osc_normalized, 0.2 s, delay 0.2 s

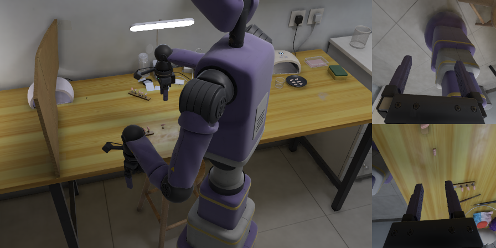R 362 -200 173, 0 0 -100, 72 -69 0, 34. L 254 150 103, 0 0 -100, 0 -100 0, 68. Camera -242 783 995, 35 -68 -64, -88 -48 3

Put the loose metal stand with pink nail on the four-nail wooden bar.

[-0.001, -0.004, -0.117, 0.000, 0.000, 0.000, 0.00, 0.001, 0.001, -0.116, 0.000, 0.000, 0.000, -1.00]
